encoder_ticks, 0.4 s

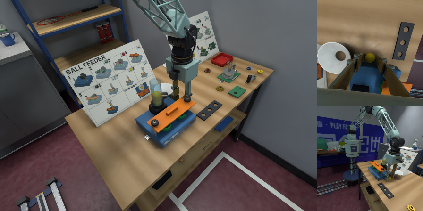R joints -8 68 69 0 43 9, 992 140 38, 0 0 -100, -1 -100 0, 55. Torso joints 255. Base. Camera 525 -275 626, 44 57 -70, 74 -67 -8
1954,2817,2838,2048,2536,2150,55,255,0,0,2048

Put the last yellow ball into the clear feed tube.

1954,2817,2838,2048,2535,2150,30,255,0,0,2048
